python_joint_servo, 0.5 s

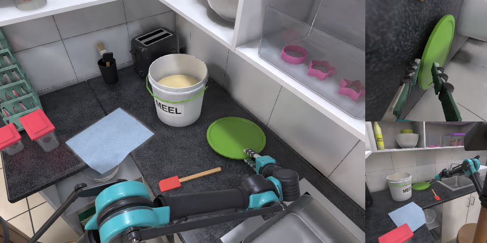R joints -33 45 117 55 83 5, 764 574 929, -35 74 -57, -25 52 82, 27. Camera 626 -30 1741, -15 66 -73, 98 22 0
arm.servo_j([-0.583, 0.788, 2.033, 0.956, 1.452, 0.080])
arm.gripper.move(0.027)

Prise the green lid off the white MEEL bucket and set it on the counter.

arm.servo_j([-0.593, 0.785, 2.027, 0.902, 1.444, 0.096])
